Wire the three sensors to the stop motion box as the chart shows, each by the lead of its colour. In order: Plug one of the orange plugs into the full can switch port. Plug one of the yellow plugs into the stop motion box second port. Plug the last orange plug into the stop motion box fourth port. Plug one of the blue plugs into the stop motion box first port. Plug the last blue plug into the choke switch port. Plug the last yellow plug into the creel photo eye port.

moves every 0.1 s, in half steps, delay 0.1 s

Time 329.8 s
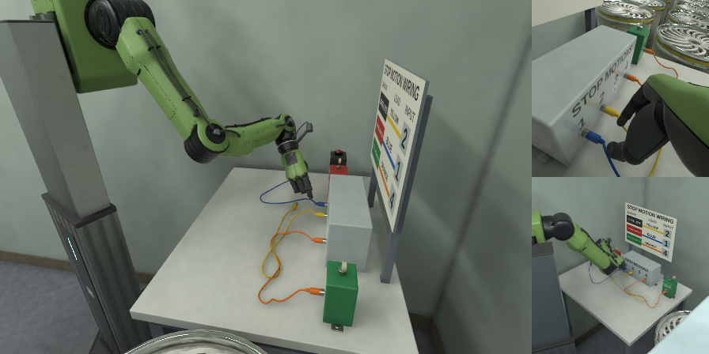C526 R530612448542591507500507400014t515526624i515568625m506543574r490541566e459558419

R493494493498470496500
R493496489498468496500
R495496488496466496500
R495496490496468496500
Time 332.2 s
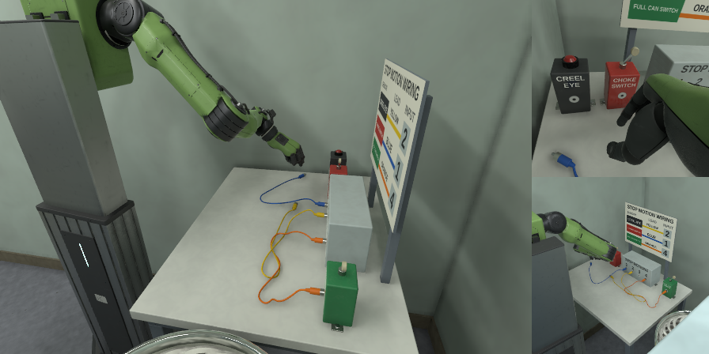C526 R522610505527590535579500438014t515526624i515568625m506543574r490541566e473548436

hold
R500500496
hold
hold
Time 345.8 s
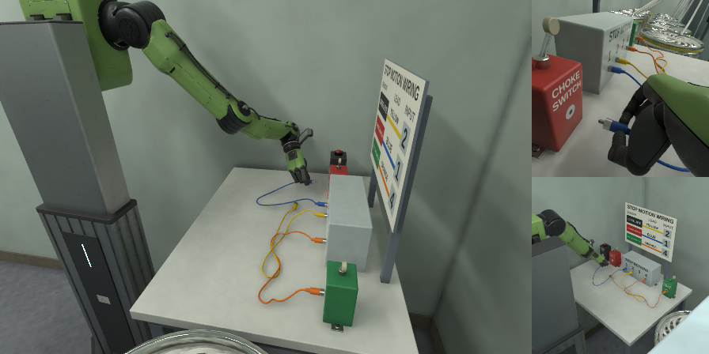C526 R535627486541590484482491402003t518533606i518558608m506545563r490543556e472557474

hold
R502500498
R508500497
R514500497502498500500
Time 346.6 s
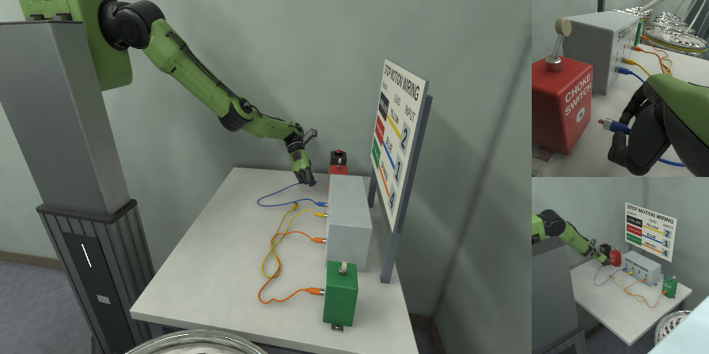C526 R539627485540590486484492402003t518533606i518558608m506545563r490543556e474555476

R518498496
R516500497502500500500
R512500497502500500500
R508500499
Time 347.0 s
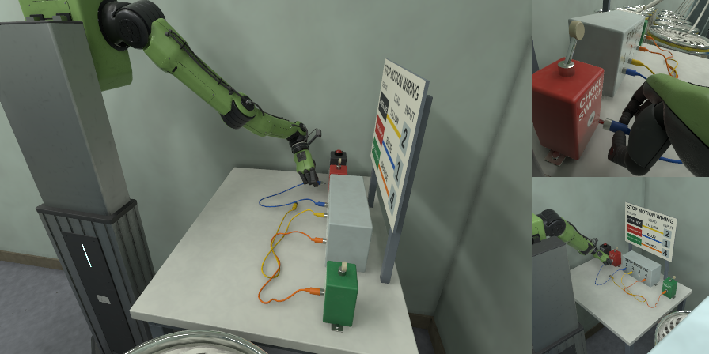C526 R543627484541590488484494401003t518533606i518558608m506545563r490543556e475553477

R502500500
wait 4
R500500500
R502500500502500500500
R504500500
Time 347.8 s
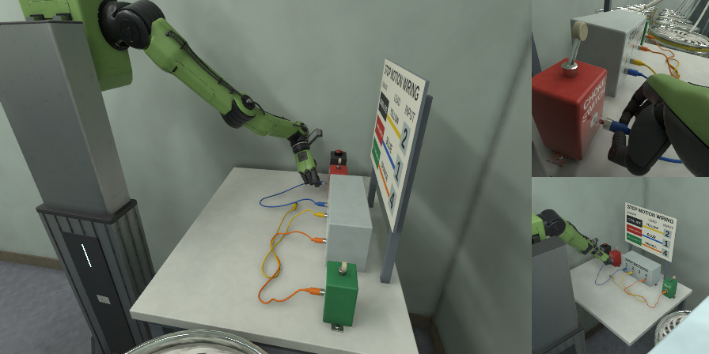C526 R543627484541590488484494401003t518533606i518558608m506545563r490543556e475553477

R506498499
hold
R504498500
R504500500
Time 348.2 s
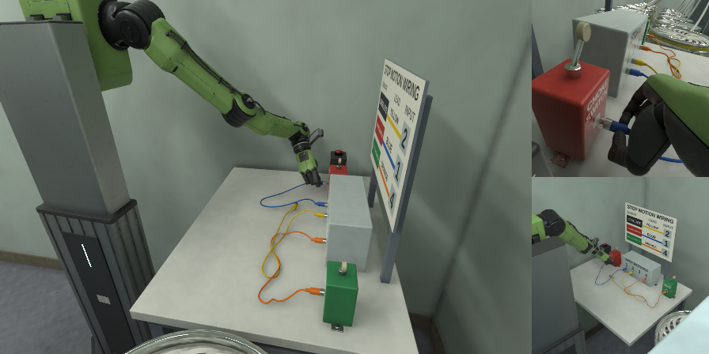C526 R544627484541590488484495401003t518533606i518558608m506545563r490543556e476553478

hold
R502500500502500500500
R504498500
R504498500
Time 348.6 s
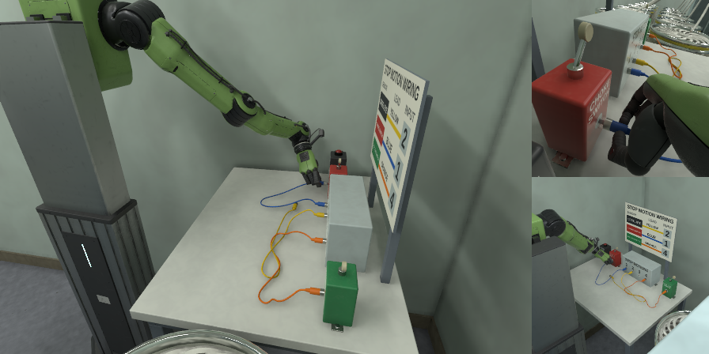C526 R545627484541591489484495401002t518533606i519557607m506545563r490543556e476552479

R504498500t500504498i501496499
R504500500t500505497i501495498
R506500497t500506497i501494497
R506500499t500507496i501493496
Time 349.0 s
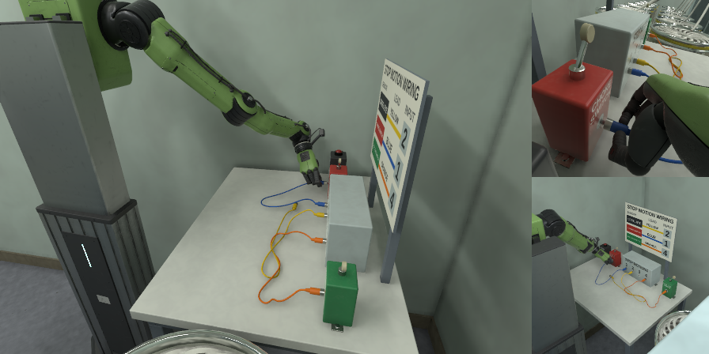C526 R545627484541591489484496401002t518534606i519557608m506545563r490543556e476552479

R506498499502500500500t501507496i502492496
R500500502500500500500t502508496i502491495
hold
Rt501508496
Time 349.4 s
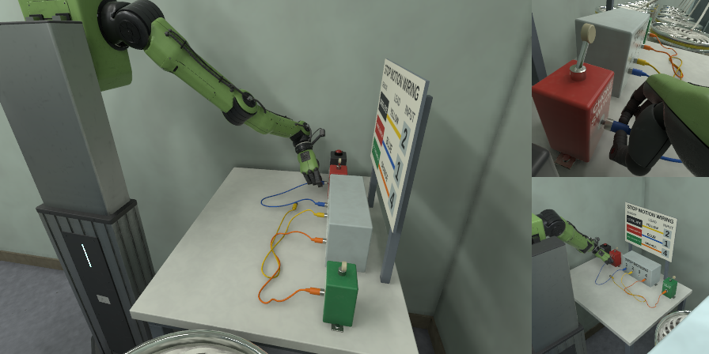C526 R545627484541591489484496401001t518535605i519557607m506545563r490543556e476552479

hold
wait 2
R504500500t501507496i501492496m500500499r500501499
Rt501508496i501491496
R506498499
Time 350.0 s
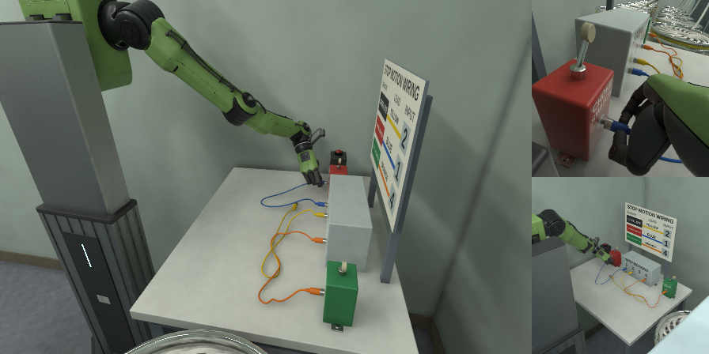C526 R546627484541591490484496401001t518535605i519557607m506545563r490543556e476552479

R506498499502500500500t501509496i502491495
R508500499
R508500499
R510498499
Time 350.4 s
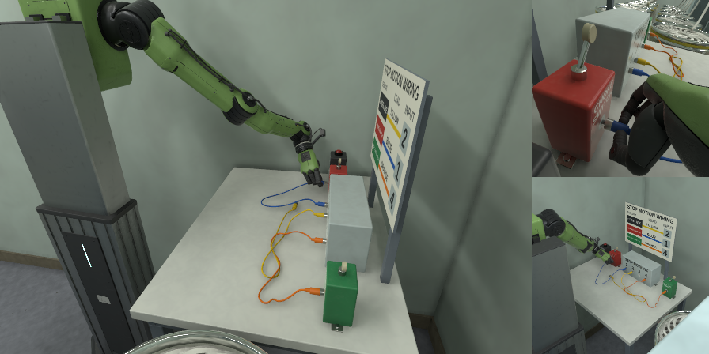C526 R546627484541591490484496401001t518535605i520557607m506545562r490544555e477551480

hold
R510500501
R510500501
R512498501
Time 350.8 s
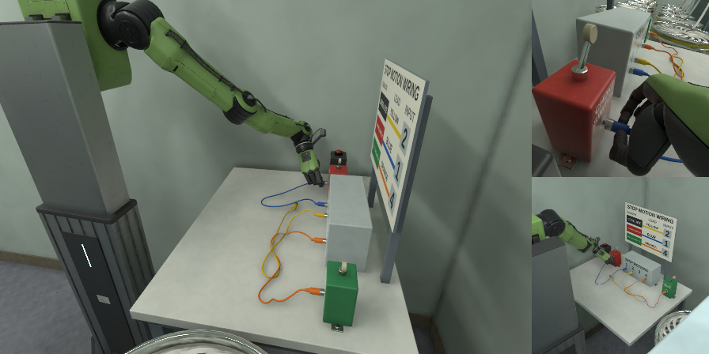C526 R546627484541591490484497401001t517535605i520557607m506545562r490544555e477551480

R512498499502500500500
R512500499
R512500499
R514498499502498500500
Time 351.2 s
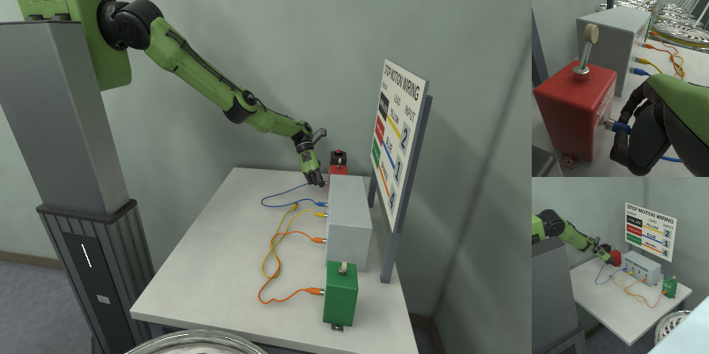C526 R547627484541591491483497401001t517535605i520557607m506545562r490544555e477551481

R516498499
hold
R512498501
R514498501502500500500
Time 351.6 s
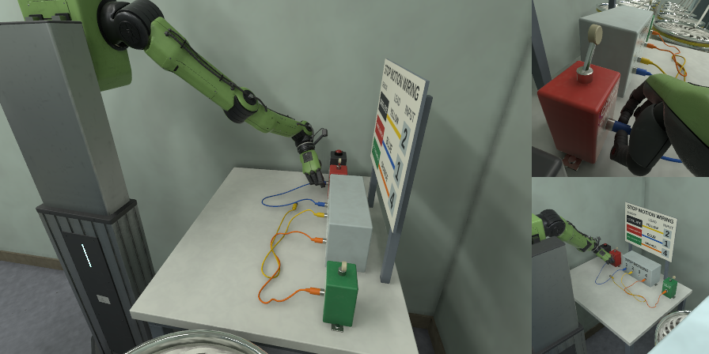C526 R548627484541591491484498401001t517535605i520557607m506545562r490544555e477550481

Rt504508496
hold
hold
hold
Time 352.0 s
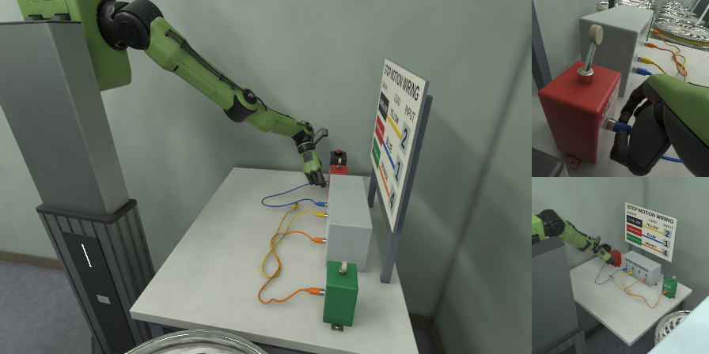C526 R548627484542591492484499401001t517535605i520557607m506545562r490544555e478550481

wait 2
R510498501
R506498501
R504498502498498500500
R500500500
R498500500498500502500
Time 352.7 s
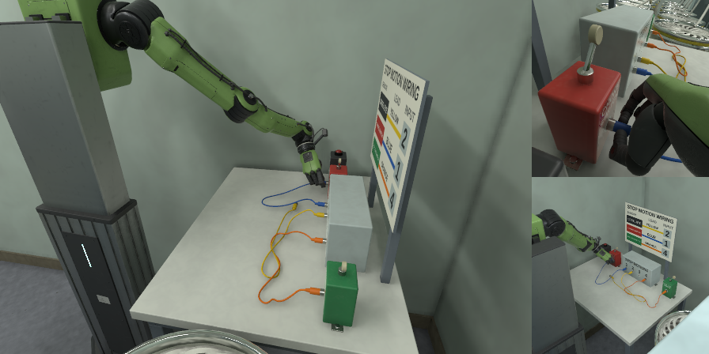C526 R548627484542590491484498401001t518535605i520557607m506545562r490544555e477551480

hold
R498500500
R496500500
hold
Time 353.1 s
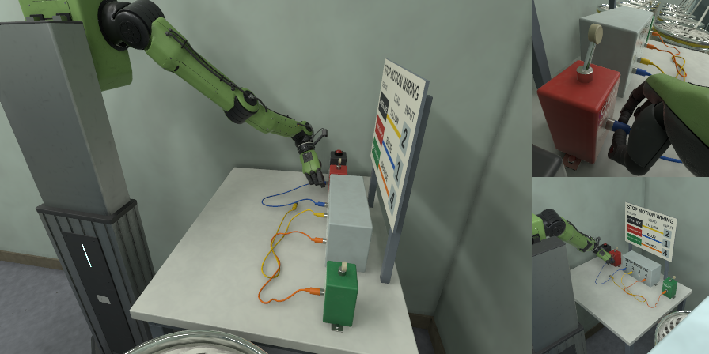C526 R547627484541591491484497401001t519535605i520557607m506545562r490544555e477551480

Rt502505498i500493497
Rt501502499i499496498
hold
Rt500503499
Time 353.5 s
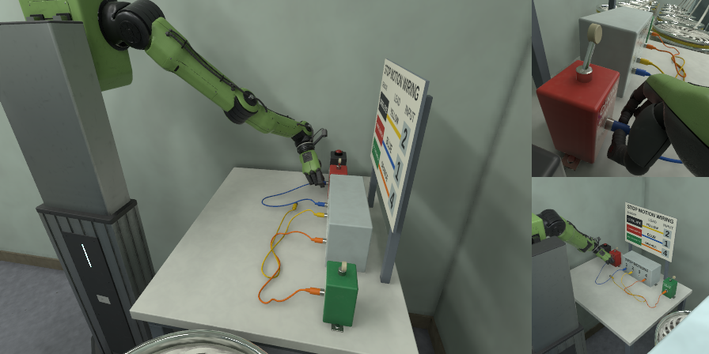C526 R547627484541591491484497401002t519534606i519557607m506545562r490544555e477551480

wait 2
Rt500502499i500498499
Rt501500500i500499500
Rt500498500i500501500
Rt500497501i500503500
Rt500496501i500504500
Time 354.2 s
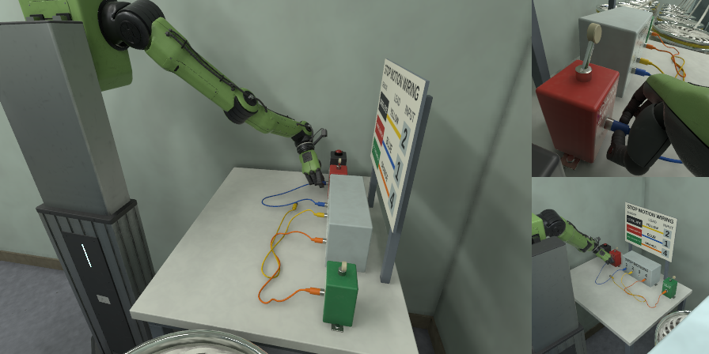C526 R547627484541591491484497401005t519532606i518559608m506545562r490544555e477551480

Rt499493500i499509499m500499503r500499503
R500498500t499494501i499508500m500499506r500497506
Rt498496500m500500507r500497506
Rm500500506r500498506
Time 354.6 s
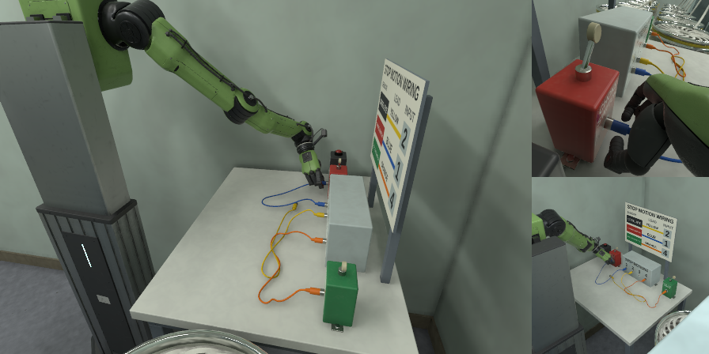C526 R547627484541591490484497401016t518525607i517568607m506544568r490541561e477551480

Rm500500505r500500505
R498494500498500500500m500499504
R498484500496500500500
R494476501494500501500r500500501
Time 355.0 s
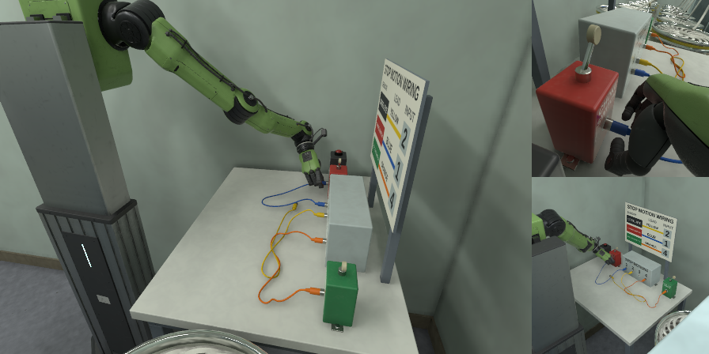C526 R547626484541591489484495401016t517525607i517569608m506543574r490541566e477551479

R488472503492500501500
R480470506490500503500
R472468507490500503500
R468470507490500501500
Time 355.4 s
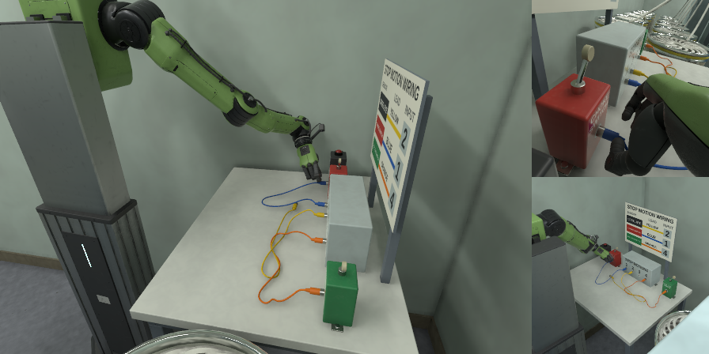C526 R543620485540590483484489402016t517525607i517569608m506543574r490540566e477552476

R468474505490500501500
R476482502
R488492501
R496498500
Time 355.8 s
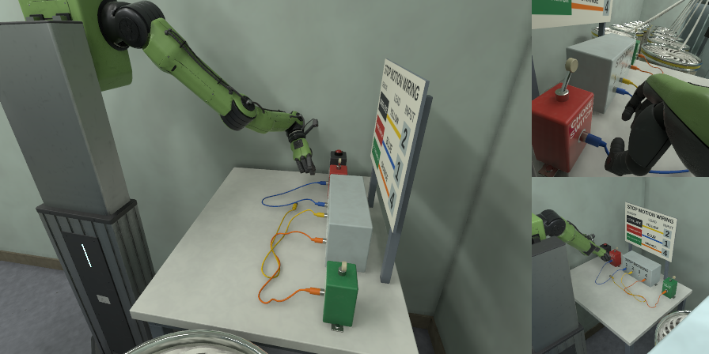C526 R538616485539590480485484402016t517525607i517569608m506543574r490540566e476554472

hold
hold
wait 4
R488496501497498506500
R478496502493496511500
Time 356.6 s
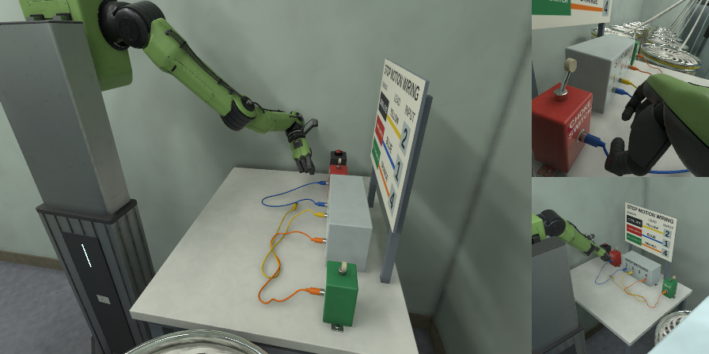C526 R538615485538590479485483403016t517525607i517569608m506543574r490540566e475554472

R476498502493488511500
R480498502495480510500
R482498502495472512500
R484498501495468516500
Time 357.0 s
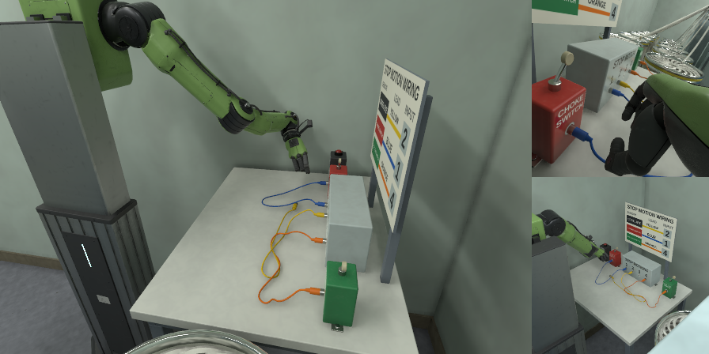C526 R533615486533592480500479402016t517525607i517569608m506543574r490540566e474555467

R484498503495468516500
R484498503493468517500
R480498506493468517500
R476500506494468519500
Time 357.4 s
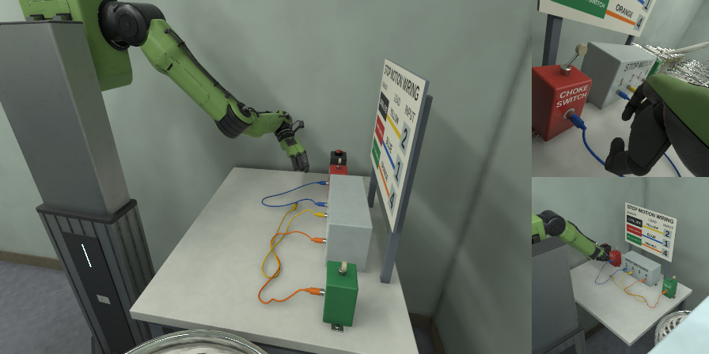C526 R529615486526595483526476406016t517525607i517569608m506543574r490540566e473556460

R474500506494468519500
R474500506494468519500
R473498510494468519500
R469496515494468519500
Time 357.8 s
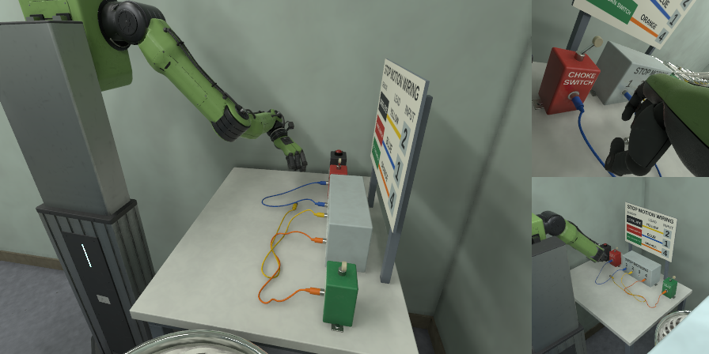C526 R523615488517597483550477417016t517525607i517569608m506543574r490540566e472556454

R466498521496468518500
R462500524496468518500
R462502526498470518500
R466502527501470516500
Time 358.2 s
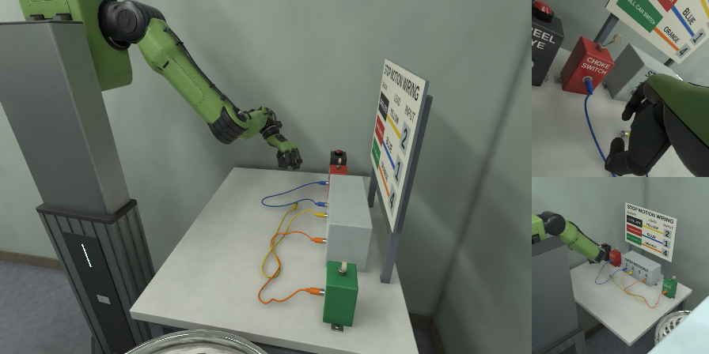C526 R515614492507598483571483431016t517525607i517569608m506543574r490540566e470557450

R474502524503466512500
R480502518505464508500
R484502518507464505500
R482502520509464505500
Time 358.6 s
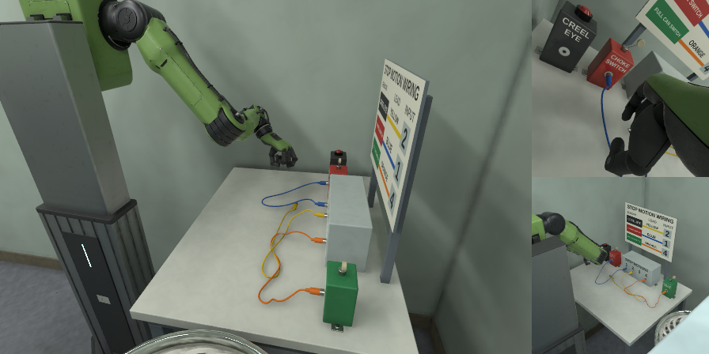C526 R510615496505599487587490451016t517525607i517569608m506543574r490540566e469556445

R482502522508464503500
R482500524506464503500
R484500526506464503500
R484502528508464503500
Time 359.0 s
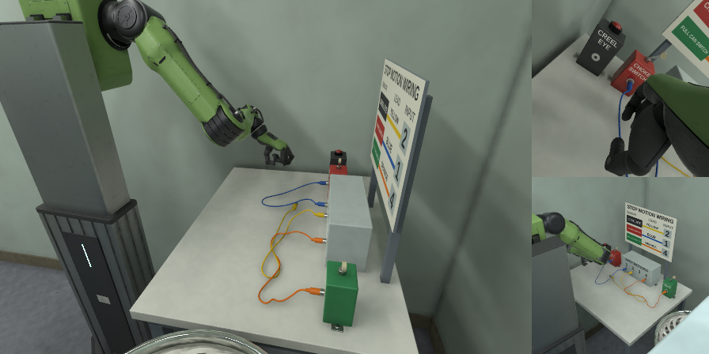C526 R507615502504600494597494476016t517525607i517569608m506543574r490540566e469554439

R482506528508464503500
R481506530508464503500
R479506538510464503500
R480508544514464505500
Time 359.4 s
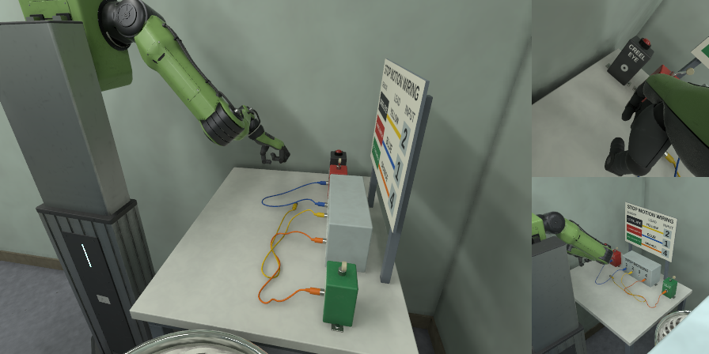C526 R504616508502600501600498502016t517525607i517569608m506543574r490540566e469552436

R479510552516468505500
R477512556518472504500
R479512556518478504500
R484510550516486505500
